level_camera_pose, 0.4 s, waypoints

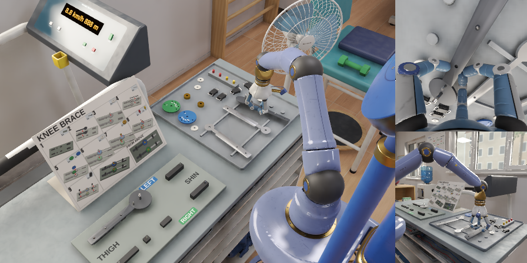R 267 1119 1211, 0 100 0, -64 0 -77, 16, tips 0 -30 133, 12 6 128, -1 4 130. Base. Camera 1138, 1 72 69, 100 -1 0
R567780553500600500436500423016t500500500i500500500m500500500 B500500500

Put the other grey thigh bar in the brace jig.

R565779551500600500434500425001t500507497i499500500m504494496
